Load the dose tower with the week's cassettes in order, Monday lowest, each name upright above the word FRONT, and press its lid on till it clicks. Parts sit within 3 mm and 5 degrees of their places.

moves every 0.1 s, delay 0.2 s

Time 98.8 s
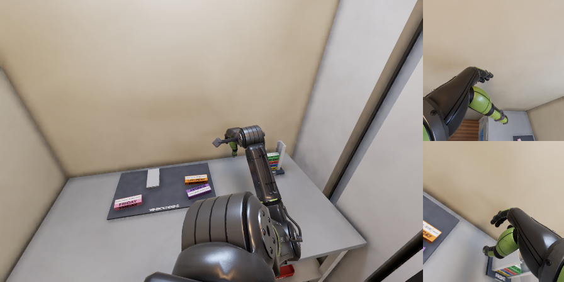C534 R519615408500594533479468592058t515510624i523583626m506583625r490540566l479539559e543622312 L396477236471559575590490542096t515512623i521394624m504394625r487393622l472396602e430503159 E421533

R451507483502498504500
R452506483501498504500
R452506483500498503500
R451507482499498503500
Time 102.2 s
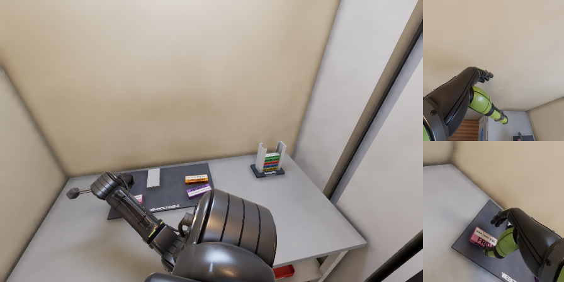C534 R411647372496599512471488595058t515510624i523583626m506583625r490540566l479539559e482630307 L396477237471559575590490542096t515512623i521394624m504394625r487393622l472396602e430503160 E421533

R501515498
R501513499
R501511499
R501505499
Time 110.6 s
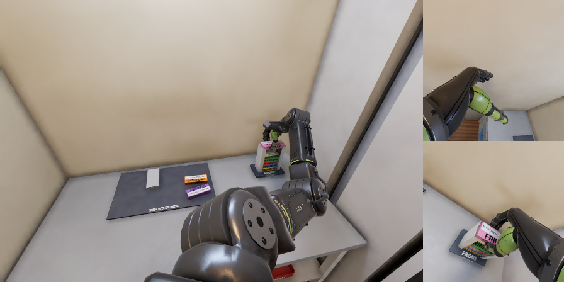C534 R567621424498600508481491598034t515520624i524568625m506569625r490543556l478542551e559596327 L396477236471559575590490542096t515512623i521394624m504394625r487393622l472396602e429503159 E421533

R499519499
R500517499
R499513499
R499508500
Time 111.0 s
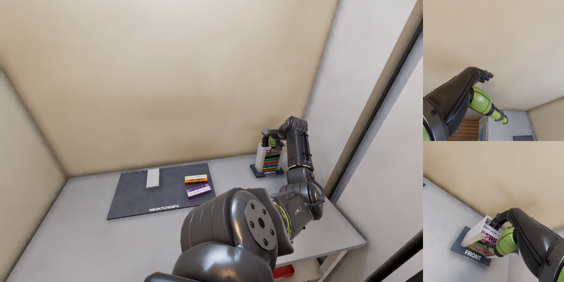C534 R567630425498600508482492598034t515520624i524568625m506569625r490543556l478542551e557599326 L396477236471559575590490542096t515512623i521394624m504394625r487393622l472396602e429503159 E421533

hold
R499499499
R499499499
hold
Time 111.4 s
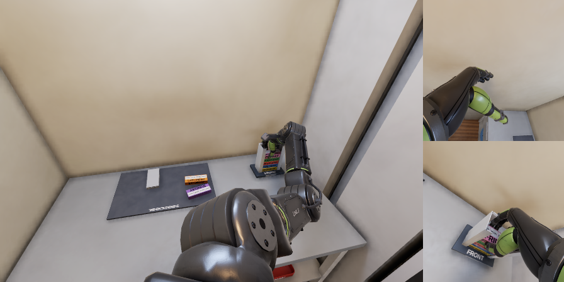C534 R567634425498600508481492598034t515520624i524568625m506569625r490543556l478542551e556601326 L396477236471559575590490542096t515512623i521394624m504394625r487393622l472396602e429503159 E421533

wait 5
Rt502521495i498490497m500491497
Rt499500500i500499500m500499500
R499498499t500498500i500502500m500502500
R499496499t500497500i500504500m500504500
R499489499t500493500i500511500m500511500r500499502l500499502
R499480499t500490500i500513500m500514500r501496503l500500503
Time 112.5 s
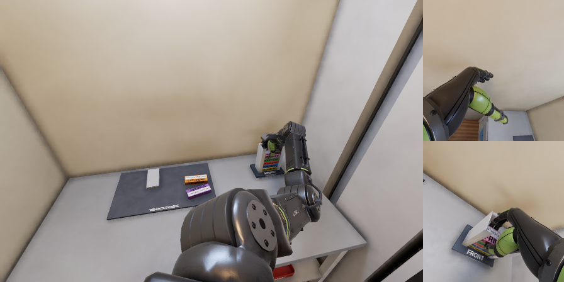C534 R567634425498600508481492598039t515517625i524570625m506570625r490543556l478542551e556601326 L396477236471559575590490542096t515512623i521394624m504394625r487393622l472396602e429503159 E421533

R499469499t500494500m500509500r500499505l501498505
R498461499t500499500i500504500r500499503l500500503
R492458497502500499500r500501505l501498503
R482462495505500498500l501499503
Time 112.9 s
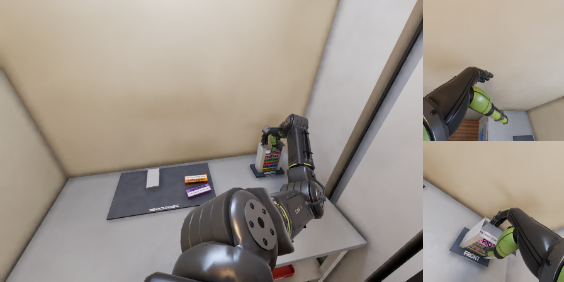C534 R567624425498600509482491598060t515509625i524583625m506583625r490541560l478540555e558598326 L396477236471559575590490542096t515512623i521394624m504394625r487393622l472396602e429503159 E421533

R468479491508500497500t500501500r500501503l501499503
R456496487511501497500r500500502
R450506486513501498500
R449510486513500498500r500499501
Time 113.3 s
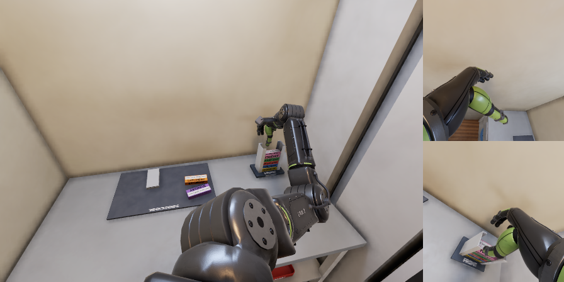C534 R557612422502598518481483597059t515510625i524584626m506583625r490541564l479539559e559598324 L396477236471559575590490542096t515512623i521394624m504394625r487393622l472396602e429503159 E421533

R450511486511500500500r500499501
R451512486509500501500
R451513487507500502500
R451513488504500503500
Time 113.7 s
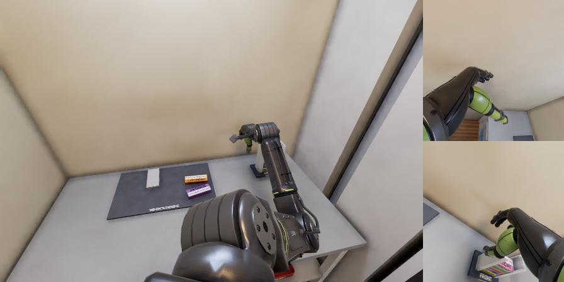C534 R535616417504593536482466592058t515510625i524584626m506583625r490540566l479539559e553613314 L396477236471559575590490542096t515512623i521394624m504394625r487393622l472396602e430503159 E421533

R452513488501500504500
R452513488498500504500
R453513489495500503500
R453513490492501503500
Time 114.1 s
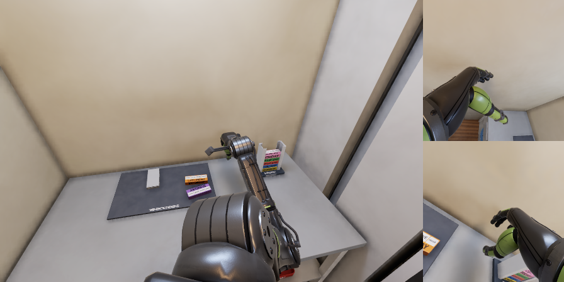C534 R514622412500592540484460590058t515510625i524584626m506583625r490540566l479539559e543623309 L396477236471559575590490542096t515512623i521394624m504394625r487393622l472396602e430503159 E421533

R453514490490501503500
R455515490489500501500
R458520491488500500500
R463525492489501500500
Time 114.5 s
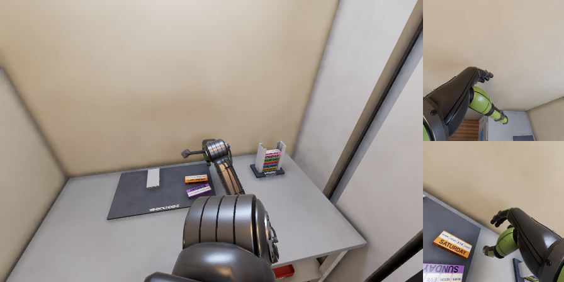C534 R491630407497596526487474596058t515510625i524584626m506583625r490540566l479539559e528628314 L396477236471559575590490542096t515512623i521394624m504394625r487393622l472396602e430503159 E421533

R474527494492500499500
R485526495494500499500
R494520497
R499513498499500500500
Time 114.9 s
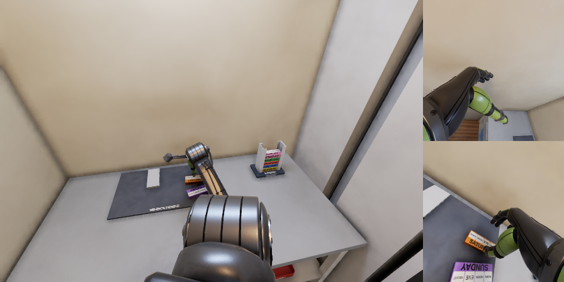C534 R479641405498599514487486598058t515510625i524584626m506583625r490540566l479539559e522629316 L396477236471559575590490542096t515512623i521394624m504394625r487393622l472396602e430503159 E421533

R501506499
hold
hold
hold
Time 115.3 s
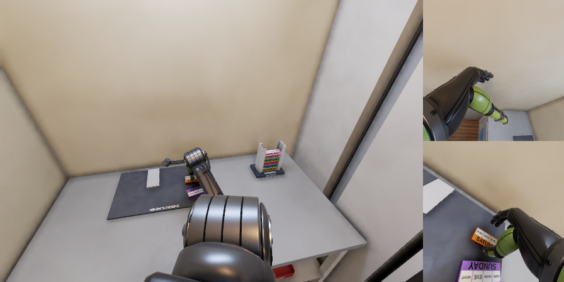C534 R478646404499599512487488598058t515510625i524584626m506583625r490540566l479539559e520630315 L396477236471559575590490542096t515512623i521394624m504394625r487393622l472396602e430503159 E421533

hold
hold
R502498499
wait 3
R501506499
R501513499
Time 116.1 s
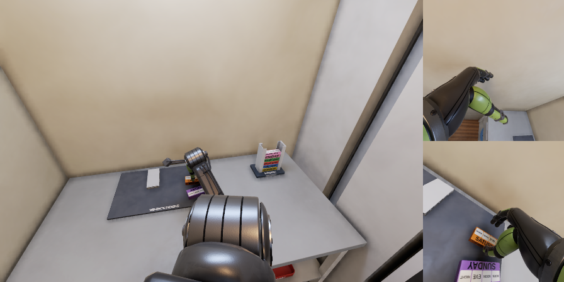C534 R478646404499599512487488598058t515510625i524584626m506583625r490540566l479539559e520630315 L396477236471559575590490542096t515512623i521394624m504394625r487393622l472396602e430503159 E421533

R501516499
R501515499
R501514499
R500511499
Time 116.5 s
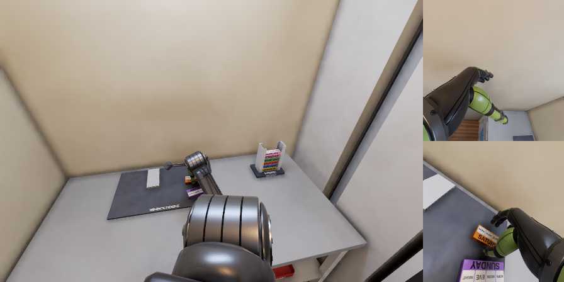C534 R479651404499599512487488598058t515510625i524584626m506583625r490540566l479539559e520631313 L396477236471559575590490542096t515512623i521394624m504394625r487393622l472396602e430503159 E421533

R500505499
hold
hold
Rt500505500i500495500m500495500
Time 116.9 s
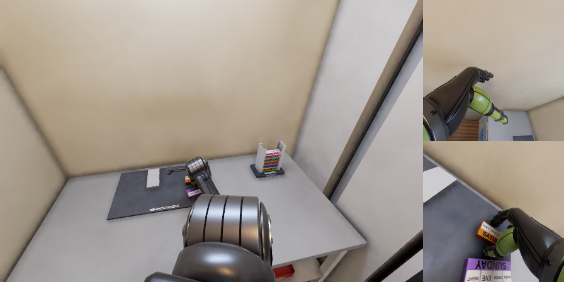C534 R479656404499599512487488598058t515510625i524584626m506583625r490540566l479539559e520631311 L396477236471559575590490542096t515512623i521394624m504394625r487393622l472396602e430503159 E421533

hold
Ri500495500m500495500
Rt500504500i500495500m500495500
Rt500504500i500495500m500495500
Rt500504500i500495500m500495500
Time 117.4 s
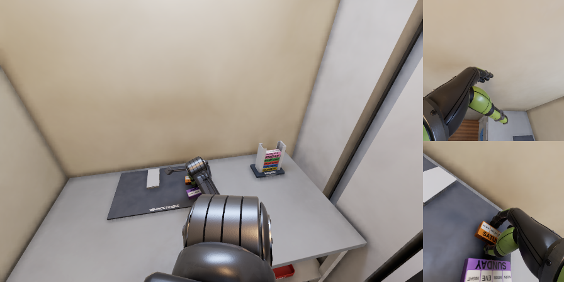C534 R479656404499599512487488598049t515514625i524579626m506578625r490540566l479539559e520631311 L396477237471559575590490542096t515512623i521394624m504394625r487393622l472396602e430503159 E421533

Rt500504500i500494500m500495500
Rt500505500i500494500m500495500
Rt500500499i500497500m500499500
Rt501514497i499494498m500494498r500500499l500500499
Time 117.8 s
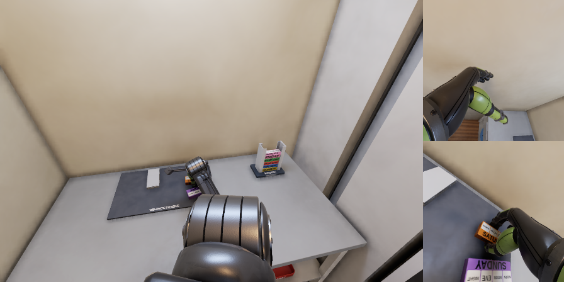C534 R479656404499599512487488598039t515518625i524572626m506572626r490540566l479539559e520631311 L396477237471559575590490542096t515512623i521394624m504394625r487393622l472396602e430503159 E421533

Rt502529492i498487496m499488495r500500497l500500497
Rt504539487i498482495m499482493
R500493499i498482495r500500497l501501497
R500484499t504538486i498480494m500482493r500500497
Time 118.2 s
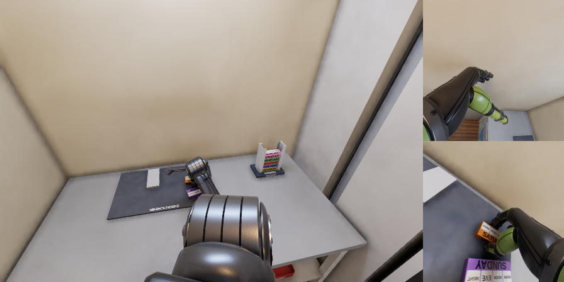C534 R479656404499599512487488598035t515521624i523570625m506570625r490540564l479539557e520631311 L396477236471559575590490542096t515512623i521394624m504394625r487393622l472396602e430503159 E421533

R501473499501500500500r500500497l501501498
R502463500503500501500r500500497l500500498
R504456500506500501500
R508452499508499501500r500501497l500500498
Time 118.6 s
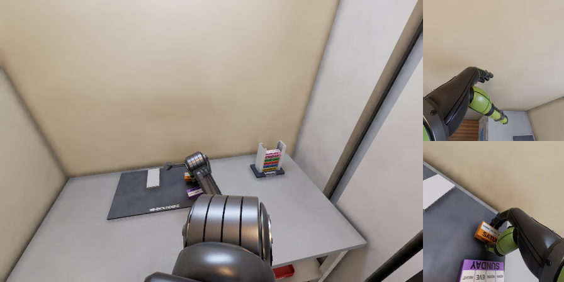C534 R479648404498599513487487598034t515521624i524570625m507570625r490540561l479540555e520631313 L396477236471559575590490542096t515512623i521394624m504394625r487393622l472396602e430503159 E421533

R514452500510499502500
R521454502510499502500
R529460504510499500500m498481493r499501499l500501499
R537468506510499499500
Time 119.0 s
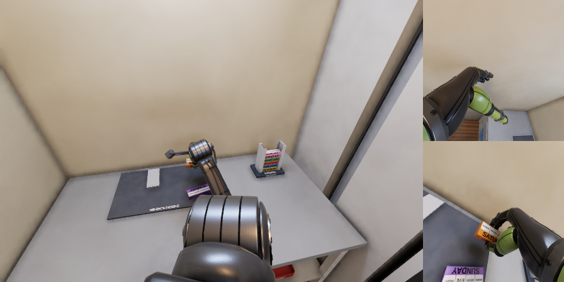C534 R485625406495596528487472595034t515521624i524570625m507570625r490541557l479540552e525628316 L396477236471559575590490542096t515512623i521394624m504394625r487393622l472396602e430503159 E421533

R543477507509499498500e526493495
R547485508507500497500r500501499l500501499e527493493
R549490510505500497500
R549493510502500497500
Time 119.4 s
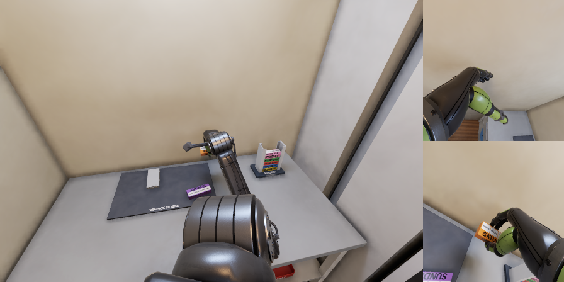C534 R500615409497592539485461591034t515521624i523570625m506570625r490542557l478541552e532626315 L396477236471559575590490542096t515512623i521394624m504394625r487393622l472396602e430503159 E421533

R549493510500500497500
R548492510498499497500
R549492510496499497500
R549492510494500498500
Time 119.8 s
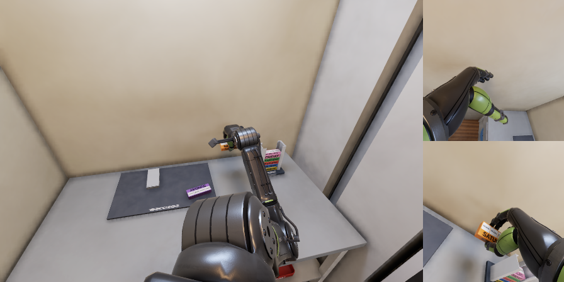C534 R525612414501592540482461590034t515521624i523570625m506570625r490542556l478542551e545620313 L396477236471559575590490542096t515512623i521394624m504394625r487393622l472396602e430503159 E421533

R549492511492500499500
R549492512490500500500
R548494511489500501500
R547496511489499502500
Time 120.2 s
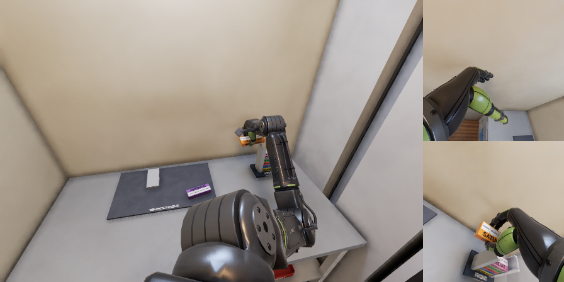C534 R544610419502595531481470594034t515521624i523570625m506570625r490542556l478542551e552612317 L396477236471559575590490542096t515512623i521394624m504394625r487393622l472396602e430503159 E421533

R542502510491499502500
R532509507493500502500
R521512504495501501500
R509511501
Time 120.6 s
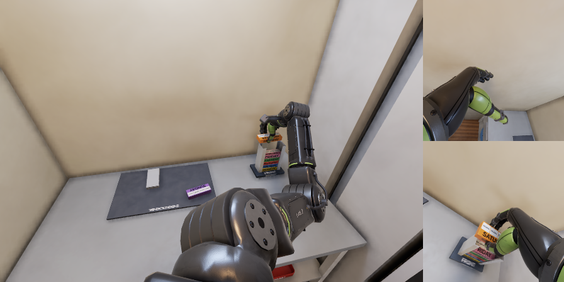C534 R565611423498599514480486597034t515521624i523570625m506570625r490542556l478542551e558597326 L396476236471559575590490542096t515512623i521394624m504394625r487393622l472396602e429503159 E421533

R502508500500500500500
hold
hold
R498499499
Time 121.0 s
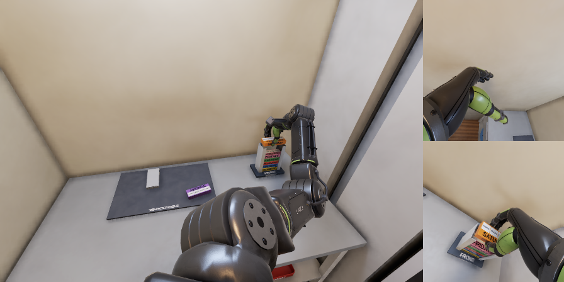C534 R568615424497599512481488597034t515521624i523570625m506570625r490542556l478542551e558596327 L396476236471559575590490542096t515512623i521394624m504394625r487393622l472396602e429503159 E421533

hold
R499499499499500499500
R499500500497500499500
R499501500
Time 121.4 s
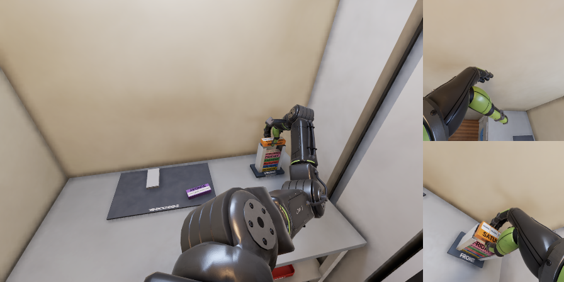C534 R567615424497599512481488597034t515521624i523570625m506570625r490542556l478542551e558597327 L396476236471559575590490542096t515512623i521394624m504394625r487393622l472396602e429503159 E421533

R499502499499500500500
R500503499
R500503499
R499503499
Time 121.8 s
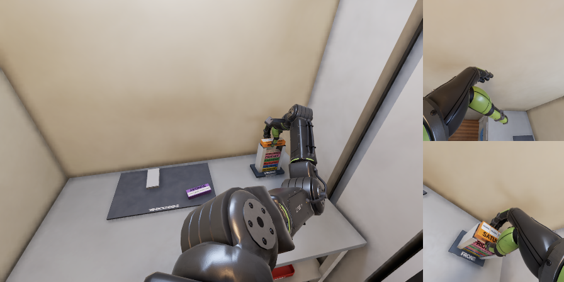C534 R567617424498600509480491598034t515521624i523570625m506570625r490542556l478542551e558596328 L396476236471559575590490542096t515512623i521394624m504394625r487393622l472396602e429503159 E421533

R499503499
R499503499
R499503499
R499502499
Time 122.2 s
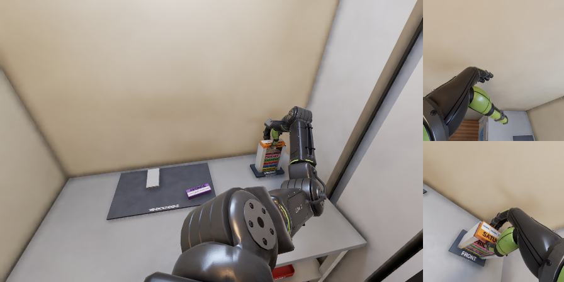C534 R567619424498600509480491598034t515521624i523570625m506570625r490542556l478542551e558596328 L396476236471559575590490542096t515512623i521394624m504394625r487393622l472396602e429503159 E421533

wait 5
R498498499
hold
hold
R498505498
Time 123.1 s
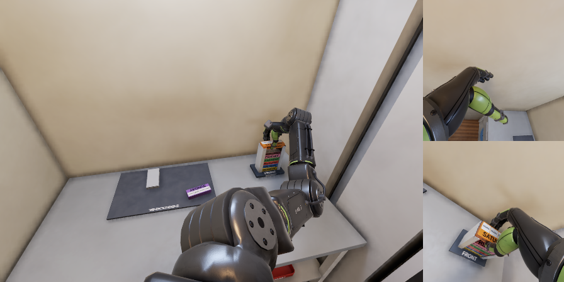C534 R567620424498600509480491598034t515521624i523570625m506570625r490542556l478542551e558597327 L396476236471559575590490542096t515512623i521394624m504394625r487393622l472396602e429503159 E421533

R498512498
R498515499
R498515499
R498512498
